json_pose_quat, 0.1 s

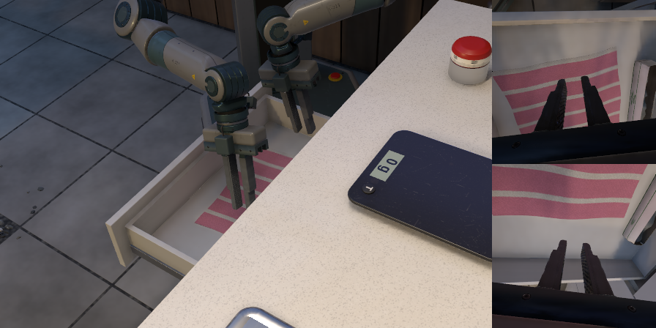R 750 -218 124, 41 -2 -91, 61 75 26, 25. L 544 -43 127, 17 17 -97, 61 75 24, 25. Camera 1648 -267 1076, -73 5 -68, 16 98 -9
{"right": {"position": [0.750, -0.218, 0.124], "rotation": [0.199, 0.349, 0.913, 0.066], "gripper": 0.025}, "left": {"position": [0.544, -0.043, 0.127], "rotation": [0.054, 0.335, 0.934, 0.110], "gripper": 0.025}}

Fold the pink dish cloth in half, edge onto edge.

{"right": {"position": [0.757, -0.215, 0.124], "rotation": [0.198, 0.349, 0.914, 0.055]}}
